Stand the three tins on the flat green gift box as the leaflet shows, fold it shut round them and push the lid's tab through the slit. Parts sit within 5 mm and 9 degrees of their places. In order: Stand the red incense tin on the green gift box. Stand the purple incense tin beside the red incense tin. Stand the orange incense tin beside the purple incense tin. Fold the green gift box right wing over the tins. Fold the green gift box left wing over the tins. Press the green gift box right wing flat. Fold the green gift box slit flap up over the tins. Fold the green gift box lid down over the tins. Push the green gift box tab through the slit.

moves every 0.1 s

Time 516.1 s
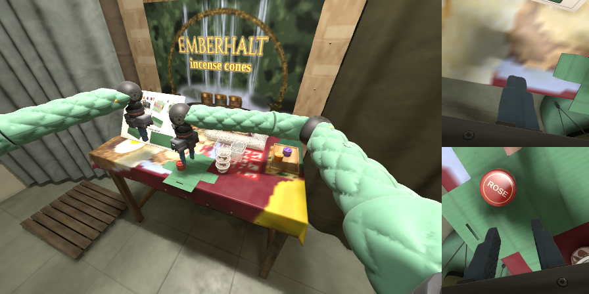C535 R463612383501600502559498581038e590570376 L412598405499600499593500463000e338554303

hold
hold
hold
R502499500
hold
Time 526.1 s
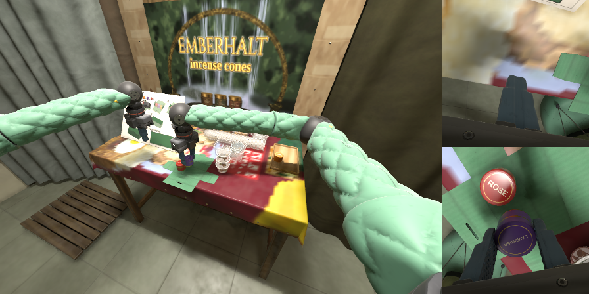C535 R463612383500600503558497581043e590569376 L412599405499600499593500463000e338554303

R503499500
hold
R501499499
hold
hold
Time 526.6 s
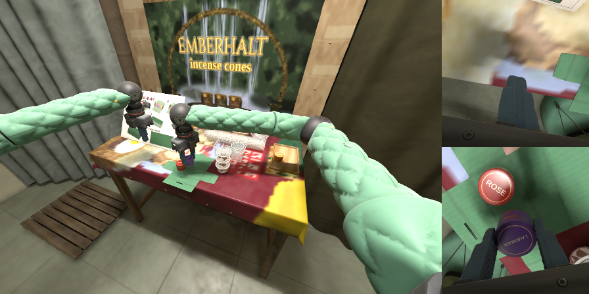C535 R463612383501600503558497581043e591569376 L412599405499600499593500463000e338554303

R501511500500500500504
R500523501
R499526501
R499518500
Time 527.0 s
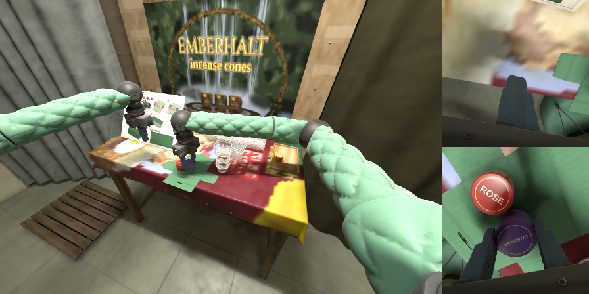C535 R463620383501600502558498581043e590574375 L412599405499600499593500463000e338554303

R499512499
R500506499
R500502500
R501501500500500500520
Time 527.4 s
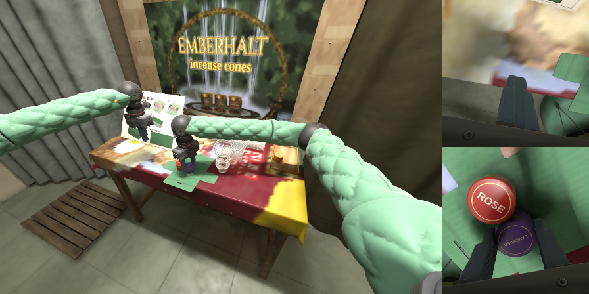C535 R462624383501600503558498581043e590576375 L412598405499600499593500463000e338554303

hold
hold
hold
hold
